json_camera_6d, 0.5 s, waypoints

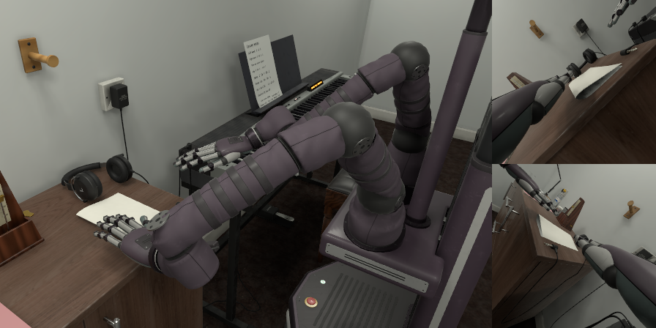R -85 49 1141, -41 81 42, -87 -21 -45, 32, tips 61 118 83, 27 159 110, 4 171 116, -18 161 111, -41 133 100. L -239 226 881, -40 63 66, 61 72 -32, 31, tips 61 -119 83, 27 -159 110, 4 -170 116, -18 -161 111, -41 -136 96. Camera 1409, 5 -87 -49
{"right": {"position": [-0.085, 0.049, 1.141], "rotation": [0.280, 0.548, -0.788, -0.868, -0.207, -0.451], "gripper": 0.032, "thumb": [0.061, 0.118, 0.083], "index": [0.027, 0.159, 0.110], "middle": [0.004, 0.171, 0.116], "ring": [-0.018, 0.161, 0.111], "little": [-0.041, 0.133, 0.100]}, "left": {"position": [-0.239, 0.226, 0.881], "rotation": [0.680, -0.282, 0.677, 0.615, 0.723, -0.316], "gripper": 0.031, "thumb": [0.061, -0.119, 0.083], "index": [0.027, -0.159, 0.110], "middle": [0.004, -0.170, 0.116], "ring": [-0.018, -0.161, 0.111], "little": [-0.041, -0.136, 0.096]}}

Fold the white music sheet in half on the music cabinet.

{"right": {"position": [-0.085, 0.049, 1.141], "rotation": [0.280, 0.547, -0.789, -0.868, -0.206, -0.451], "gripper": 0.031, "thumb": [0.061, 0.118, 0.083], "index": [0.027, 0.159, 0.110], "middle": [0.004, 0.171, 0.115], "ring": [-0.018, 0.161, 0.111], "little": [-0.041, 0.136, 0.096]}, "left": {"position": [-0.308, 0.233, 0.939], "rotation": [0.675, -0.272, 0.686, 0.610, 0.729, -0.311], "gripper": 0.031, "thumb": [0.061, -0.118, 0.083], "index": [0.027, -0.158, 0.110], "middle": [0.004, -0.170, 0.116], "ring": [-0.018, -0.161, 0.111], "little": [-0.041, -0.136, 0.096]}}
